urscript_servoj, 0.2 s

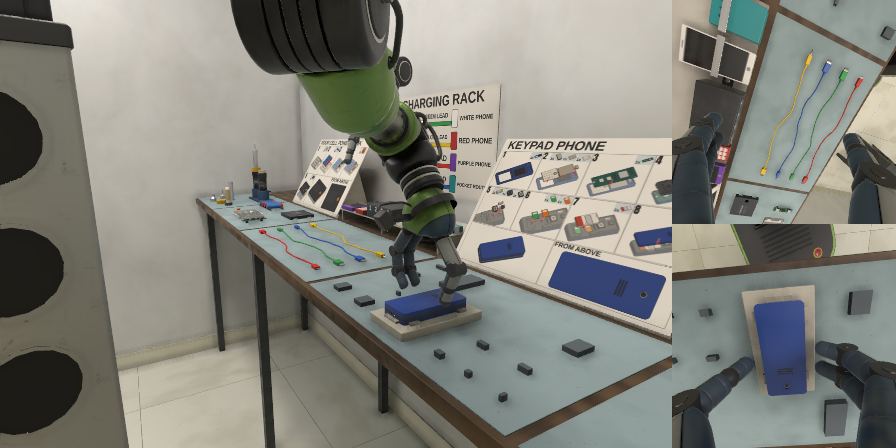R joints -27 -5 83 -29 -106 -48, 360 -134 49, 0 0 -100, 26 96 0, 64, tips 0 -41 141, 12 40 141, -12 40 141. L joints 1 58 12 -1 -115 -2, 636 237 218, -10 0 -100, -100 0 10, 126, tips 0 75 145, 12 -74 147, -12 -74 147. Torso joints 817. Base. Camera -132 -477 280, 66 72 -21, 74 -68 -2
servoj([-0.4792, -0.0837, 1.4510, -0.5109, -1.8449, -0.8443]) # right
rq_move(125) # right
set_thumb([0.000, -0.041, 0.141]) # right
set_index([0.012, 0.040, 0.141]) # right
set_middle([-0.012, 0.040, 0.141]) # right
servoj([0.0253, 1.0071, 0.2112, -0.0198, -2.0130, -0.0272]) # left
rq_move(0) # left
set_thumb([0.000, 0.075, 0.145]) # left
set_index([0.012, -0.074, 0.147]) # left
set_middle([-0.012, -0.074, 0.147]) # left
set_torso([0.817])
set_base([0.000, 0.000, 0.0000])

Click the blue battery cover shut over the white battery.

servoj([-0.4570, -0.1328, 1.5926, -0.4918, -1.8816, -0.8987]) # right
rq_move(126) # right
set_thumb([0.000, -0.041, 0.140]) # right
set_index([0.012, 0.040, 0.142]) # right
set_middle([-0.012, 0.040, 0.142]) # right
set_base([0.000, 0.000, 0.0001])
